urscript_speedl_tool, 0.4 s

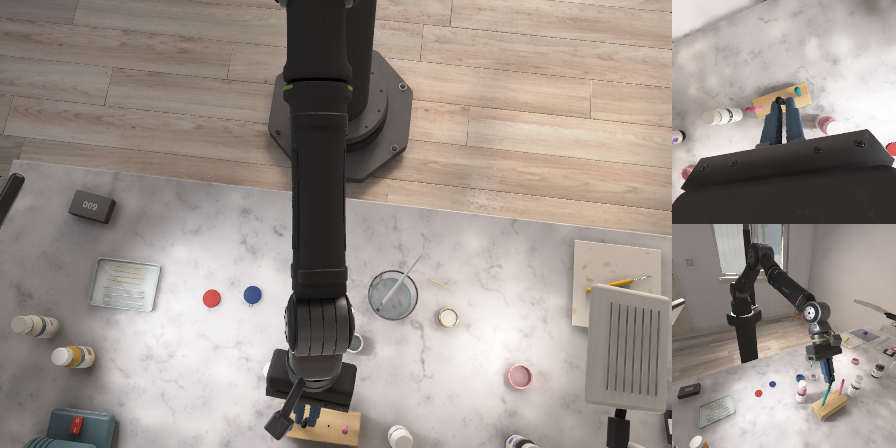R -57 863 -74, -12 84 -53, -98 -1 20, 8. Camera 1007, -2 97 23, 100 2 0

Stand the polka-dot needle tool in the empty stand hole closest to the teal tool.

speedl(in_tool([0.011, -0.006, 0.025, 0.00, 0.02, 0.00]), a=5)
rq_move(255)
